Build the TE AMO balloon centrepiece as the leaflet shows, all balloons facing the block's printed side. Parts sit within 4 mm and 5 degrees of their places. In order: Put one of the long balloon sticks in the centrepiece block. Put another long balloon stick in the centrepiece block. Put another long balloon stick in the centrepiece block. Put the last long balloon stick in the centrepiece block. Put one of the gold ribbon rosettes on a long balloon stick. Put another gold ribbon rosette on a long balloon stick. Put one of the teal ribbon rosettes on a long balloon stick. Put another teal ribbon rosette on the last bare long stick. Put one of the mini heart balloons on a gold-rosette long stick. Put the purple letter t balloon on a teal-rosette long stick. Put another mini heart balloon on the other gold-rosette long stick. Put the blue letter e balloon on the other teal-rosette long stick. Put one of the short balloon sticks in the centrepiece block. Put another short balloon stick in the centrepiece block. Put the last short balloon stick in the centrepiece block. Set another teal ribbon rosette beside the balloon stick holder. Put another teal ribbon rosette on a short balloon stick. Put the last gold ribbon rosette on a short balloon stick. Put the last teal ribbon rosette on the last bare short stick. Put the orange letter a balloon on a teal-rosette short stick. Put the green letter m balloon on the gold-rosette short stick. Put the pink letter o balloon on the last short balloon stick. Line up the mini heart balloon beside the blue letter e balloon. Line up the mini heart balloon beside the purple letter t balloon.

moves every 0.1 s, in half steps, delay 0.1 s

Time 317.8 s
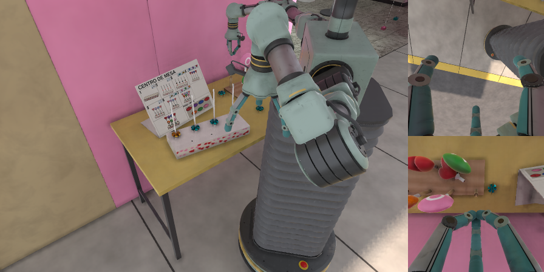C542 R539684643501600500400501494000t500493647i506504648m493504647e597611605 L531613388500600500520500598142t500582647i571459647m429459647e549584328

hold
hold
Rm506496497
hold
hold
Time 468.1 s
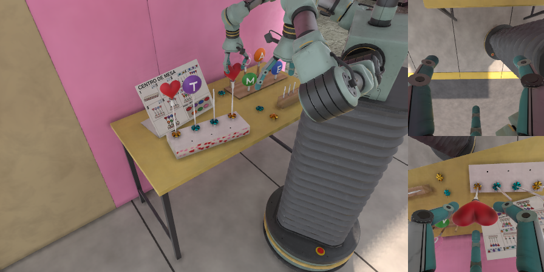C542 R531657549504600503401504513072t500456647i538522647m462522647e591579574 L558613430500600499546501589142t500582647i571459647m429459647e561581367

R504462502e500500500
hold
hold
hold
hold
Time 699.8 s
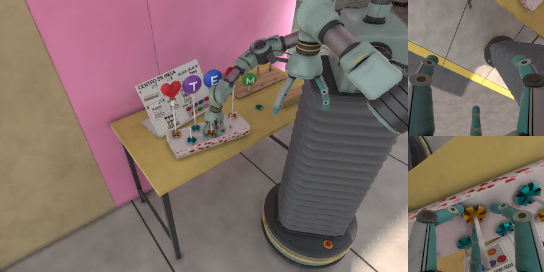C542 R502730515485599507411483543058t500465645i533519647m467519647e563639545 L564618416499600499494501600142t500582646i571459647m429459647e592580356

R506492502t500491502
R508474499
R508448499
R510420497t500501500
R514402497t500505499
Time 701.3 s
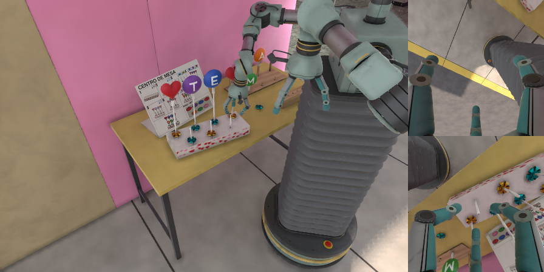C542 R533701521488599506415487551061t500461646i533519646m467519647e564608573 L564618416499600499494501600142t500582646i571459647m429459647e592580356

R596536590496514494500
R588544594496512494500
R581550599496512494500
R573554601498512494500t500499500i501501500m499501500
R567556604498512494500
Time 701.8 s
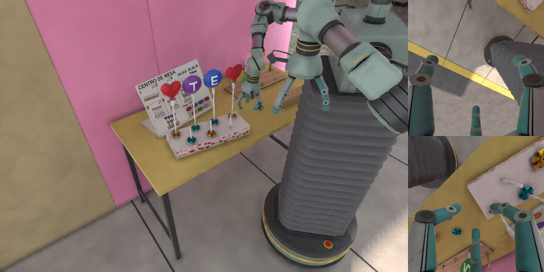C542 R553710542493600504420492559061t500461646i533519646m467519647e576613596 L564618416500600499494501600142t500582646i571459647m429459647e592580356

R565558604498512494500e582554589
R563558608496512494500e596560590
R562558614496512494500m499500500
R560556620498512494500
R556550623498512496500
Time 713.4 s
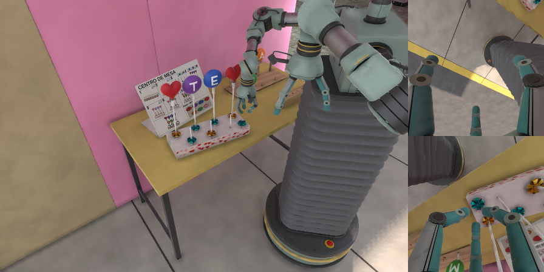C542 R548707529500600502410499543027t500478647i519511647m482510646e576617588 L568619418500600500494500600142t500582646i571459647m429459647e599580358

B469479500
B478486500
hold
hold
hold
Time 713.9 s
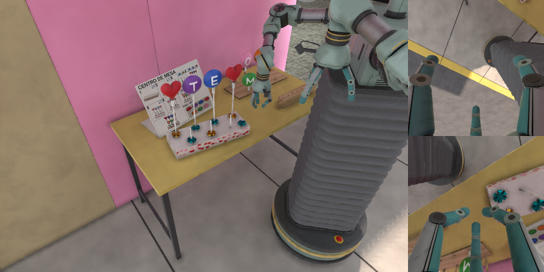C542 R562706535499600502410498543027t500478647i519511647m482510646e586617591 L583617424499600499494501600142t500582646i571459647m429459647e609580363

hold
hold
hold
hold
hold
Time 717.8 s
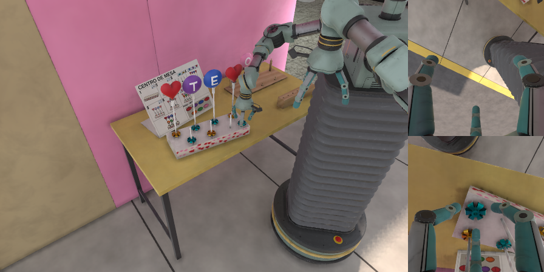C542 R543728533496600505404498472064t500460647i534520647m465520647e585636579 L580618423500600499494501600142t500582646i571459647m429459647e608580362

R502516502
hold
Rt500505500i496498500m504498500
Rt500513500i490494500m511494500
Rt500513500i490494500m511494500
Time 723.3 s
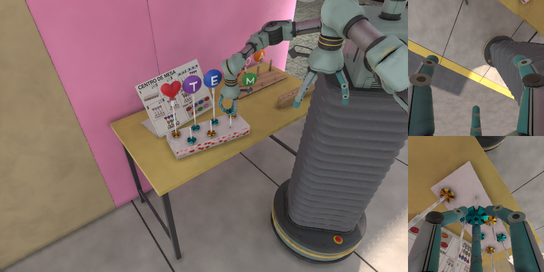C542 R527706527500600500441500419036t500475647i524514646m478514647e580628570 L580618423500600499494501600142t500582646i571459647m429459647e608580362

hold
R504498502500500500500
R504498502
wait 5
R502504502
R502510504
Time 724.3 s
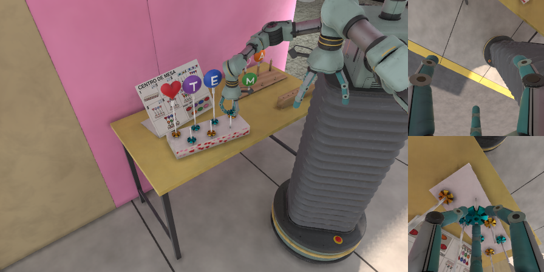C542 R528707527500600500442500419036t500475647i524514646m478514647e580629571 L580618423499600499494501600142t500582646i571459647m429459647e609580362

R502516504
R504516504
hold
R504504502500502502500
hold
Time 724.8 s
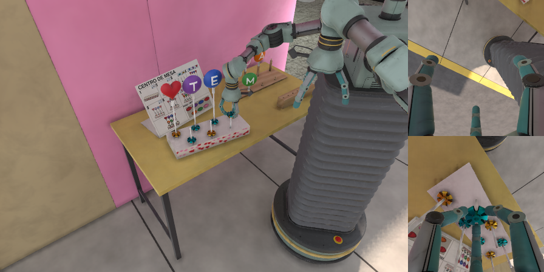C542 R528710527501600500442500419036t500475647i524514646m478514647e580631570 L580618423500600499494501600142t500582646i571459647m429459647e608580362

hold
hold
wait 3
R502512502
R502528502
R504542500
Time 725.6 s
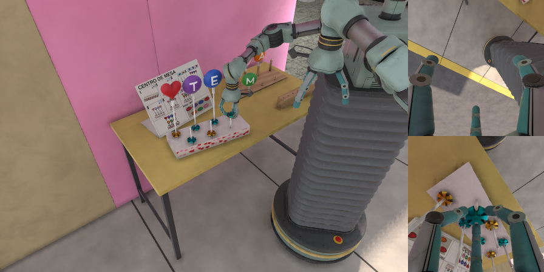C542 R528712527500600500441500419036t500475647i524514646m478514647e580631570 L580618423499600499494501600142t500582646i571459647m429459647e608580362

R504544500504500502500
R504542500508500505500
R504538498514500507500
R504536498519500509500
R502534498521500511500
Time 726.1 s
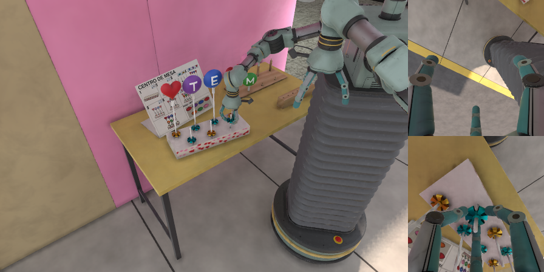C542 R528721527498600505441503419036t500475647i524514646m478514647e581637566 L580618423500600499494501600142t500582646i571459647m429459647e608580362

R502534498519500509500e499514456
R502534500514500507500
R502536500
R502536502
R504526504
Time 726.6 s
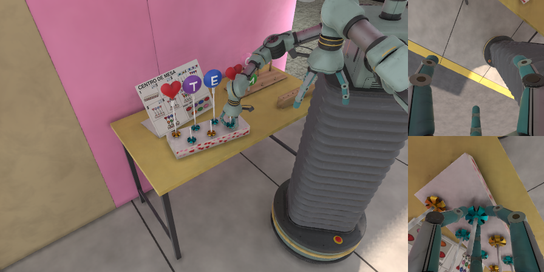C542 R527729526493599516441509420036t500475647i523514646m478514647e581641558 L580618423499600499494501600142t500582646i571459647m429459647e608580362

R504514504i497497499m504497498
hold
hold
Rt500504499
Ri497496499m505496498
Rt500502499i499498499m503498499
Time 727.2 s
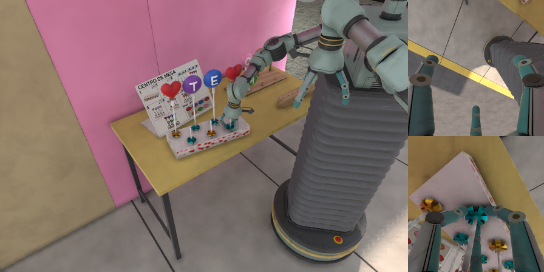C542 R528731526493599515441508420036t500474647i523513645m478513646e581642558 L580618423499600499494501600142t500582646i571459647m429459647e608580363

Rt500500499i500500501m500501500
Rt500499500i501501500m499501500
Rt500497500i503502501m497502500
Rt500496500i504502500m497502500
Rt500491500i509505501m493504500
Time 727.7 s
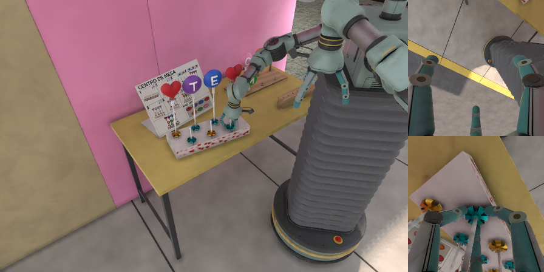C542 R528731527493599516441508420039t500472647i523514645m476514646e582642558 L580618423500600499494501600142t500582646i571459647m429459647e608580363

Rt500491500i513507502m492504500
Ri515508502
Ri516509503
Ri516509503
R504490498i515508503
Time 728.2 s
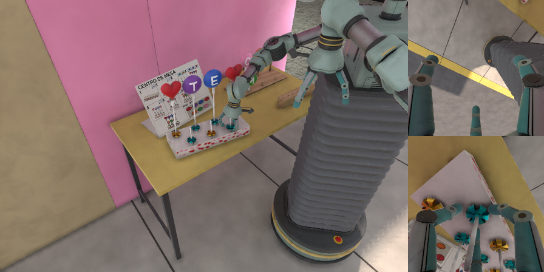C542 R527730527493598516441509420057t500462647i530517645m468519646e581642558 L580618423499600499494501600142t500582646i571459647m429459647e608580363

R504470498i515508503
R506444496i513508502
R506414494i497499500
R510392493i490495499
R513382491i489494499
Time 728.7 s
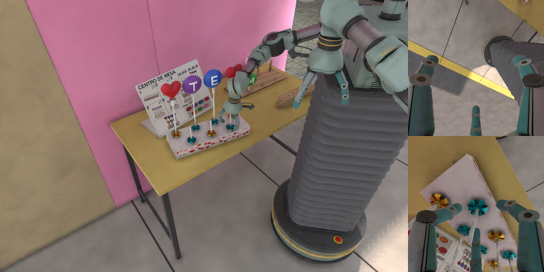C542 R528719526493598516441509420065t500462647i540523647m467519646e580635562 L580618423500600499494501600142t500582646i571459647m429459647e608580362

R528382500498504500500e487416539
R555390512498508500500
R582398529498514498500
R603406539496518498500
R615416547496522498500t500499500i501500500m499501500
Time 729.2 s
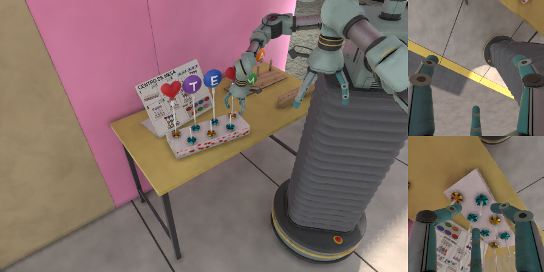C542 R539698528493599515436507423060t500462647i533520647m467519646e579617576 L580618423500600499494501600142t500582646i571459647m429459647e608580362

R622428552494526498500
R622442562494528498500t500497500i502501500m497502500
R619454574494532496500
R610466591494532496500t500496500i503502500m496502500
R595474608492534497500
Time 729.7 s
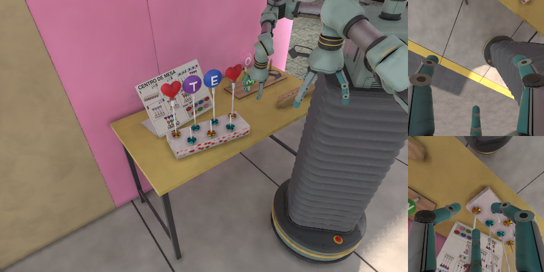C542 R560686539495599512424504435065t500460647i535520647m465520646e586606591 L580618423500600499494501600142t500582646i571459647m429459647e608580362

R578480623492534499500t500496500i503502500m497502500
R561484636494532498500m498501500
R545486643494528498500t500497500i503502500m498501500
R533488644496526498500i502501500m498501500
R525488643496524498500t500498500i502501500m498501500
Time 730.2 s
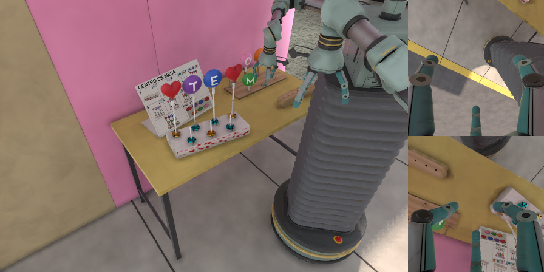C542 R574683567498600507411502455074t500455647i539523647m461522646e610602620 L580618423500600499494501600142t500582646i571459647m429459647e609580362

R519486643496522500500m498501500
R515486645496520500500t500498500i502501500m498501500
R514486645496518500500
R514486645498516500500t500498500i502501500m498501500
R514486645498516500500
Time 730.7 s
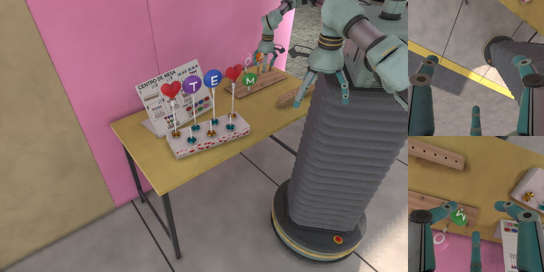C542 R577681593499600504406501467078t500453647i541523647m459523646e629603631 L580618423499600499494501600142t500582646i571459647m429459647e609580362

R512490648498516500500t500498500i502501500m498501500
R512494648498516500500
R514500647498514500500
R516504647498514500500
R519508645498512500500
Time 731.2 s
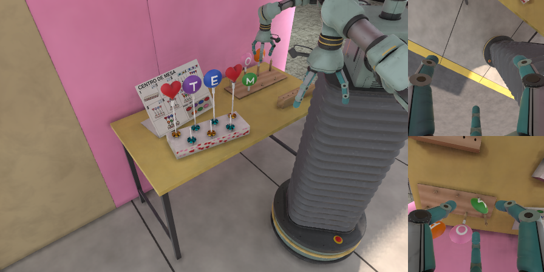C542 R580680623500600502403500477082t500451647i542524647m458524646e646605637 L580618423499600499494501600142t500582646i571459647m429459647e608580362

R523512643498512500500
R525516641500512500500
R525518639500512500500
R523520637500512500500
R523524635500512500500
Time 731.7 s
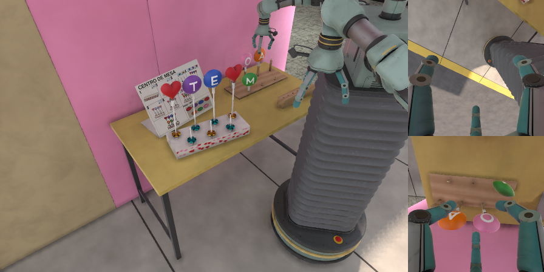C542 R584683653500600500401500486082t500451647i542525647m458525646e652608638 L580618423499600499494501600142t500582646i571459647m429459647e608580362

R522522623500510502500
R523520607500508502500
R519514577500506502500
hold
hold
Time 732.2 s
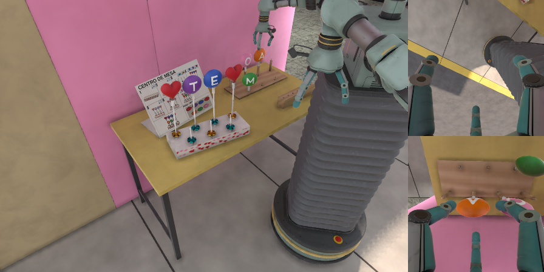C542 R588688675500600499400500492082t500451647i542525647m458524646e646612637 L580618423499600499494501600142t500582646i571459647m429459647e608580362

hold
R502496500
hold
hold
hold
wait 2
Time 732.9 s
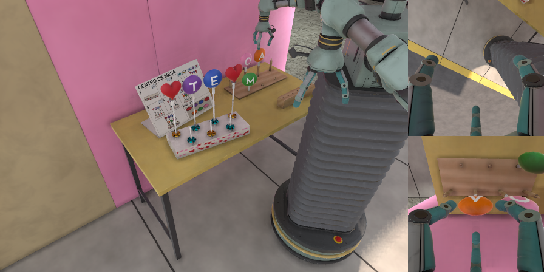C542 R588688676500600499400499492082t500451647i542525647m458525646e645613637 L580618423499600499494501600142t500582646i571459647m429459647e608580362

hold
hold
R502496494
Re494490498
hold
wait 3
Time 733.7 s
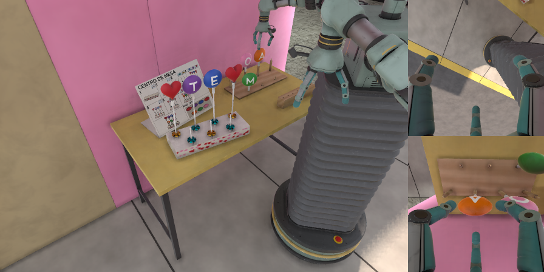C542 R588688676500600499400499492082t500451647i542525647m458525646e645612637 L580618423499600499494501600142t500582646i571459647m429459647e608580362

hold
R502512498
R504530500
R506544500500502498500
R506550500
R504550500
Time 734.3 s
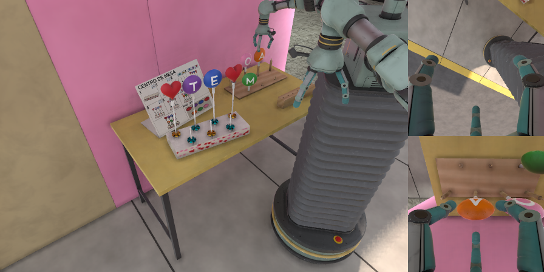C542 R589694676500600499400500493082t500451647i542524647m458525646e643614636 L580618423499600499494501600142t500582646i571459647m429459647e608580362

R504548500
R502546500
R502542498
R502528498
hold
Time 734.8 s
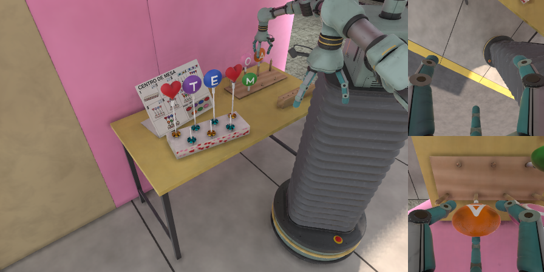C542 R589703676500600499400500493082t500451647i542524647m458525646e640619635 L580618423499600499494501600142t500582646i571459647m429459647e608580362

hold
R502498496t500504500i496498500m504498500
Rt500505500
Rt500505500i496497500m504497500
Rt500505500i496497500m504497500
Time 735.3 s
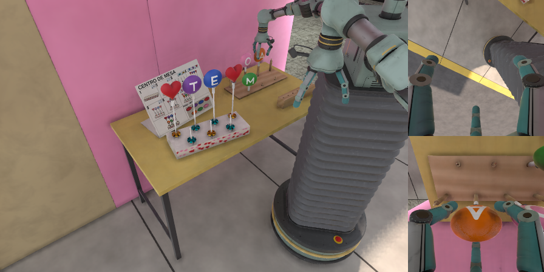C542 R589705676500600499400500493074t500455647i539523647m461523646e639620634 L580618423499600499494501600142t500582646i571459647m429459647e608580362

Rt500505500i496497500m504498500
Rt500505500i496498500m504498500
Rt500505500i496498500m504498500
Rt500505500i496498500m504498500
Rt500505500i496498500m504498500
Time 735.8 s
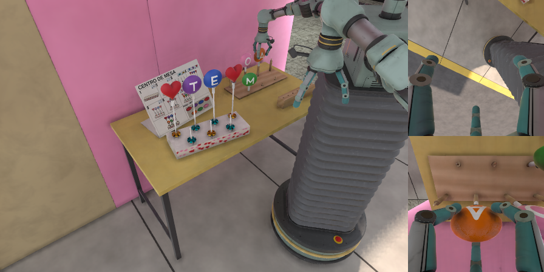C542 R589705676500600499400500493061t500462647i534519647m466520646e639620634 L580618423499600499494501600142t500582646i571459647m429459647e608580362

Rt500505500i496498500m504498500
Rt500505500i496498500m504498500
Rt500505500i496498500m504498500
Rt500505500i496498500m504498500
Rt500501500i499499500m501499500
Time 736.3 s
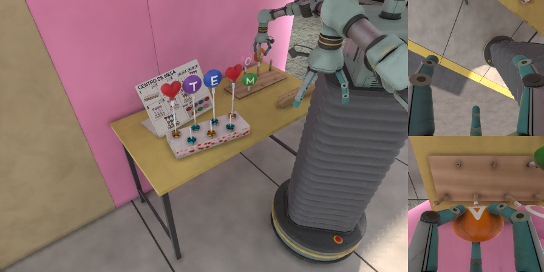C542 R589705676500600499400500493051t500469647i530517647m470518647e639620634 L580618423499600499494501600142t500582646i571459647m429459647e608580362

Rt500503499i496498499m505497499
hold
Rt500504498i495498498m506496498
Rt500504499i495498499
hold
R502490498
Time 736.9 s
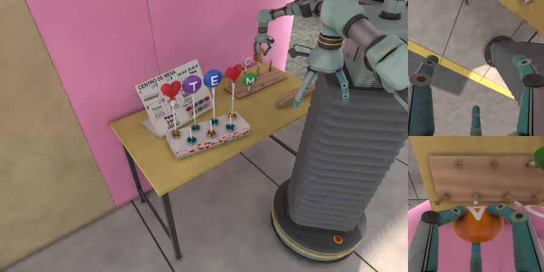C542 R589705676500600499400500493049t500470646i528516646m471517647e639620634 L580618423499600499494501600142t500582646i571459647m429459647e608580362

R502478500
R502466500
R502458500
R504448500
R504438498
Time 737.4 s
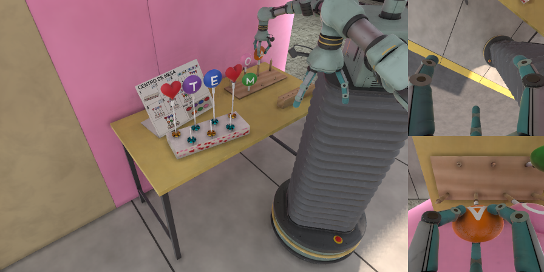C542 R589700677500600499400500493049t500470647i528516647m470517647e641617635 L580618423499600499494501600142t500582646i571459647m429459647e608580362

R502432498
R500432496
R502446496i495499499
R502466496
hold
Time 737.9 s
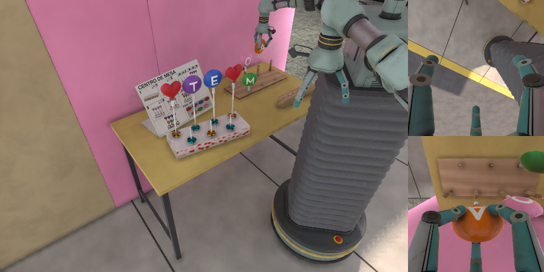C542 R589689676500600499400500493049t500470647i528516647m470517647e644613636 L580618423499600499494501600142t500582646i571459647m429459647e608580362

R502492498
hold
hold
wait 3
R496488474
R491478449
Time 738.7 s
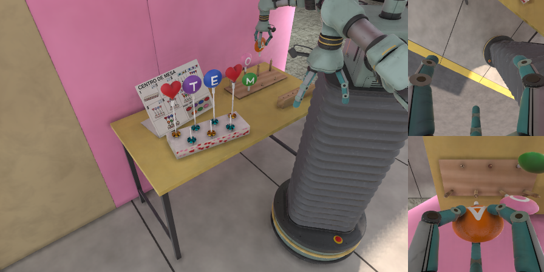C542 R589687676500600499400500493049t500470647i528516647m470517647e645612637 L580618423499600499494501600142t500582646i571459647m429459647e608580362

R480468415
R473464392500502500500e520474505 Le498498502
R462464376e504476500
R451466369500504502500e486478497
R443470369e469482492
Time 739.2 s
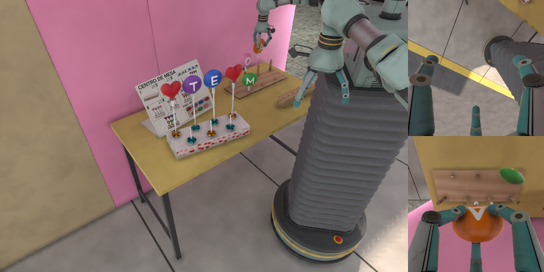C542 R583682658500600500400500494048t500470647i528516647m470517647e649608638 L580618423499600499494501600142t500582646i571459647m429459647e609580362

R440472374498504500500e451480487
R440472376
R440472380498504500500
R449472391
R458476411
